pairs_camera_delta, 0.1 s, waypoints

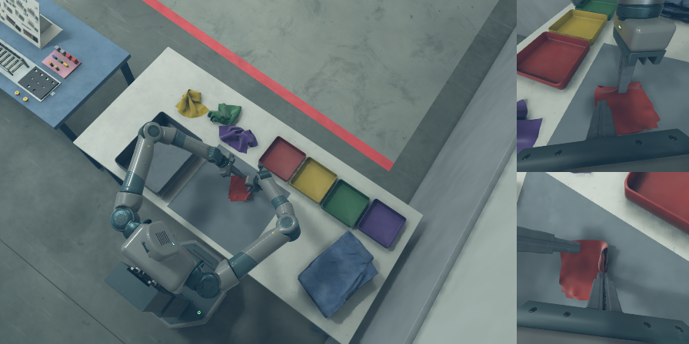R -47 102 2259, -29 28 91, 94 27 21, 3. L -95 22 2250, 55 43 71, -15 89 -42, 0. Base. Camera 2976, 5 -34 -94

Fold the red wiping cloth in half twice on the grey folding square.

R: position x=+0 y=+1 z=+0 rotation rx=-0.1 ry=+0.6 rz=-0.1 grip=+1 | L: position x=+0 y=-2 z=+1 rotation rx=+0.4 ry=-0.1 rz=-0.1 | base forward=+0 left=+0 turn_left=+0.0
